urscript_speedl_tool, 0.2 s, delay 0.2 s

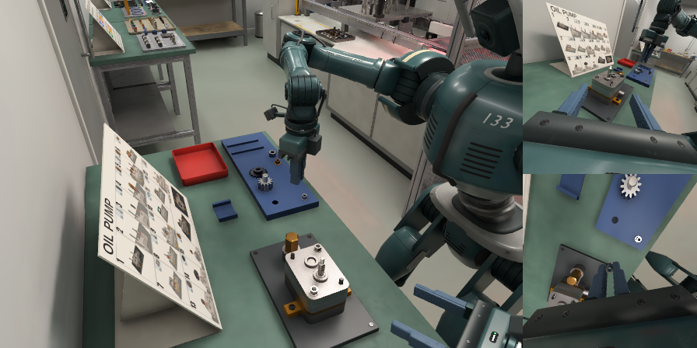R 74 485 680, -2 100 -1, 50 2 86, 12. L 222 493 333, -75 13 65, 66 1 75, 75. Base. Camera 631, -1 57 82, 100 2 0

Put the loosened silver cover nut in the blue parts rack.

speedl(in_tool([0.159, 0.137, 0.147, 0.02, 0.01, 1.81]), a=5) # right
rq_move(240) # right
speedl(in_tool([0.000, 0.000, 0.000, 0.00, 0.00, 0.00]), a=5) # left
rq_move(81) # left
set_base([0.000, 0.000, 0.00])
